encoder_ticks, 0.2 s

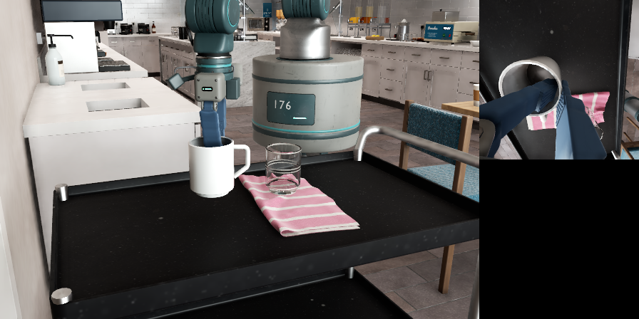R joints -3 55 80 -1 45 -103, 680 26 974, 0 -1 -100, -96 -28 1, 4. Torso joints 335. Camera 1415 414 1215, -87 -40 -30, -42 91 -1
2019,2672,2963,2040,2558,874,4,335

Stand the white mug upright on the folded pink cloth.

1968,2643,3025,2045,2525,921,0,335
